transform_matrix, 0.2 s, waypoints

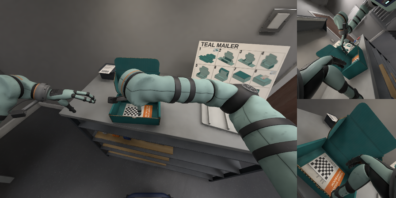R 496 32 941, 1 1 -100, 100 -9 1, 74, tips 13 -4 105, 18 83 105, 3 83 105. L 486 280 944, 10 -37 -92, -25 89 -38, 81, tips 13 10 103, 18 -90 104, 3 -90 105. Base. Head 0 31. Camera 211 2 1268, 70 0 -71, 0 -100 0
right matrix: 0.088 0.996 0.007 0.496 0.996 -0.088 0.006 0.032 0.006 0.007 -1.000 0.941; gripper: 0.074; thumb: 0.013 -0.004 0.105; index: 0.018 0.083 0.105; middle: 0.003 0.083 0.105
left matrix: -0.963 -0.250 0.105 0.486 -0.271 0.890 -0.366 0.280 -0.002 -0.381 -0.925 0.944; gripper: 0.081; thumb: 0.013 0.010 0.103; index: 0.018 -0.090 0.104; middle: 0.003 -0.090 0.105
base: 0.000 0.000 0.000
head: -0.001 0.549

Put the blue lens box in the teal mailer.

right matrix: 0.104 0.995 -0.001 0.485 0.995 -0.104 -0.001 -0.013 -0.001 -0.001 -1.000 0.944; index: 0.018 0.082 0.105; middle: 0.004 0.083 0.105
left matrix: -0.963 -0.250 0.104 0.486 -0.271 0.891 -0.365 0.280 -0.002 -0.380 -0.925 0.944; middle: 0.003 -0.089 0.105
head: -0.003 0.549
